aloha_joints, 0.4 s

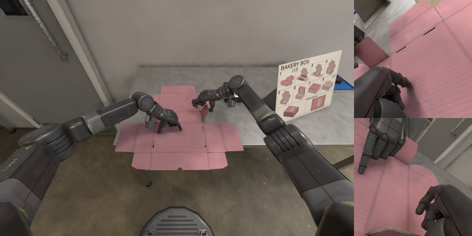R joints 59 20 -43 45 90 -70 -71, 611 -129 845, 5 18 -98, 25 95 19, 26, tips 16 18 107, 16 75 107, 6 44 74, -10 41 66, -22 39 60. L joints 62 27 -76 79 85 -56 -37, 497 35 816, -1 3 -100, -18 98 3, 66, tips 15 8 124, 16 -102 125, 6 -44 74, -10 -40 66, -22 -39 59. Torso joints 310. Base. Head 0 48. Camera 86 0 1397, 65 0 -76, 0 -100 0
[1.091, 0.464, -1.318, 1.374, 1.480, -0.972, -0.644, 0.69, 0.015, 0.008, 0.124, 0.016, -0.102, 0.125, 0.006, -0.044, 0.074, -0.010, -0.040, 0.066, -0.022, -0.039, 0.059, 1.033, 0.344, -0.752, 0.790, 1.565, -1.216, -1.239, 0.27, 0.016, 0.018, 0.107, 0.016, 0.075, 0.107, 0.006, 0.044, 0.074, -0.010, 0.041, 0.066, -0.022, 0.039, 0.060, 0.310, 0.000, 0.000, 0.000, -0.001, 0.839]

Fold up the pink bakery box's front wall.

[1.073, 0.451, -1.321, 1.339, 1.480, -0.957, -0.672, 0.69, 0.015, 0.008, 0.125, 0.016, -0.102, 0.125, 0.006, -0.044, 0.074, -0.010, -0.040, 0.066, -0.021, -0.039, 0.059, 0.960, 0.344, -0.748, 0.956, 1.490, -1.047, -1.013, 0.28, 0.016, 0.018, 0.107, 0.016, 0.075, 0.107, 0.006, 0.044, 0.074, -0.010, 0.041, 0.066, -0.021, 0.039, 0.060, 0.310, 0.000, 0.000, 0.000, -0.003, 0.837]
